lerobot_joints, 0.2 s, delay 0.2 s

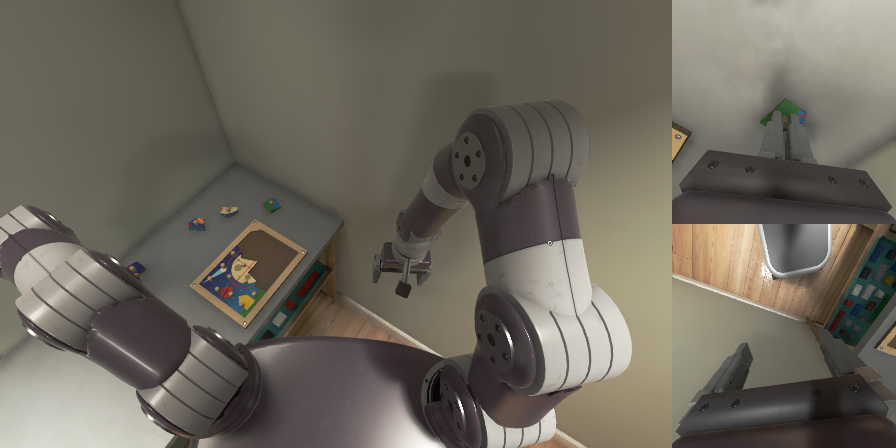R joints -14 15 30 121 0 13 14, 327 -123 923, 0 0 -100, 0 100 0, 94. L joints 61 54 32 66 0 28 -60, 281 583 786, 0 0 -100, -1 100 0, 11. Torso joints 739. Base. Camera 13 7 1602, 56 3 -83, 6 -100 0
{"right_j1.pos": -13.6, "right_j2.pos": 15.1, "right_j3.pos": 30.3, "right_j4.pos": 121.4, "right_j5.pos": 0.1, "right_j6.pos": 13.3, "right_j7.pos": 13.5, "right_grip.pos": 100, "left_j1.pos": 60.7, "left_j2.pos": 54.0, "left_j3.pos": 31.9, "left_j4.pos": 65.7, "left_j5.pos": -0.1, "left_j6.pos": 28.1, "left_j7.pos": -60.3, "left_grip.pos": 11, "t1.pos": 738.5, "forward.pos": 0.0, "left.pos": 0.0, "turn_left.pos": 0.0}

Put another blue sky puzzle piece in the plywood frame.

{"right_j1.pos": -13.6, "right_j2.pos": 15.1, "right_j3.pos": 30.3, "right_j4.pos": 121.4, "right_j5.pos": 0.1, "right_j6.pos": 13.2, "right_j7.pos": 13.5, "right_grip.pos": 100, "left_j1.pos": 60.8, "left_j2.pos": 53.5, "left_j3.pos": 31.8, "left_j4.pos": 66.0, "left_j5.pos": 0.0, "left_j6.pos": 28.5, "left_j7.pos": -60.5, "left_grip.pos": 0, "t1.pos": 738.6, "forward.pos": 0.0, "left.pos": 0.0, "turn_left.pos": 0.0}
